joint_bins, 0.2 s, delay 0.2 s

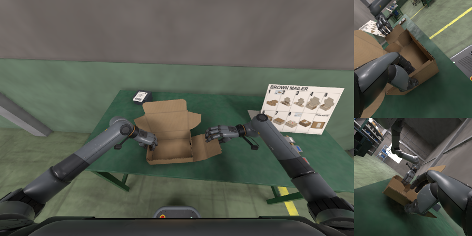R joints 6 46 -10 94 123 -81 -85, 450 -186 112, -2 65 -76, -2 76 65, 46, tips 17 15 123, 26 78 125, 6 78 124, -15 78 121. L joints 11 50 -30 117 76 -71 -50, 435 151 59, 0 0 -100, -1 100 0, 4, tips 17 -36 123, 24 -56 124, 6 -56 125, -13 -55 120. Torso joints 765. Base. Head 0 49. Camera 126 0 667, 66 0 -75, 0 -100 0

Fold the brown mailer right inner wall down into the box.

129 129 126 138 123 135 137 115 128 129 128 128 128 128 128 128 128 128 128 128 128 128 128 128 128 128 128 0 128 128 128 128 128 128 128 128 128 128 128 128 128 128 128 128 128 128
